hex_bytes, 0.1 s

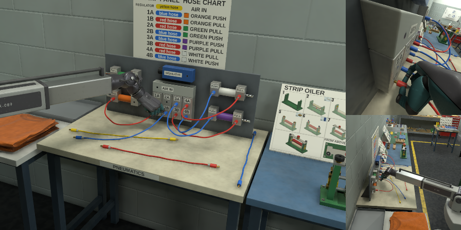R -63 660 1609, 8 92 38, 93 7 -35, 0, tips 18 36 104, 21 59 103, 7 33 70, -8 29 63, -17 31 55. Base. Camera 719, 2 38 93, 100 -4 0

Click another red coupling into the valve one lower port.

81A7F880A800800800FFF8068207E58087E67E6800800800800800800800800800800800800
